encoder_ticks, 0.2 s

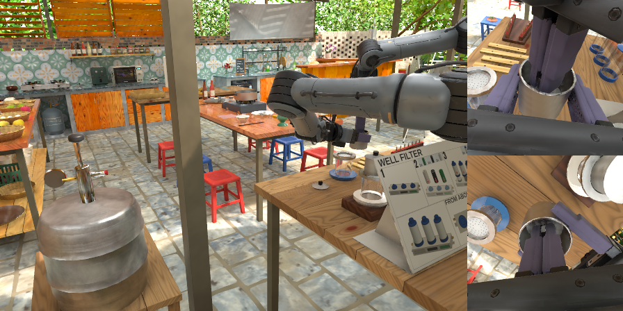R joints 112 8 -117 70 -75 29 98, 581 -78 1043, 0 0 -100, -79 61 0, 5. L joints 91 26 -122 83 16 27 -92, 581 -79 1032, 8 -96 -26, -100 -9 1, 60. Torso joints 412. Base. Camera -286 798 1354, 87 -38 -32, -41 -91 -3
3324,2141,714,2845,1195,2377,3164,5,3088,2340,665,2991,2234,2358,1002,60,412,0,0,2048

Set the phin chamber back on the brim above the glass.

3330,2141,703,2852,1207,2383,3202,18,3089,2341,665,2993,2233,2356,1001,51,412,0,0,2048
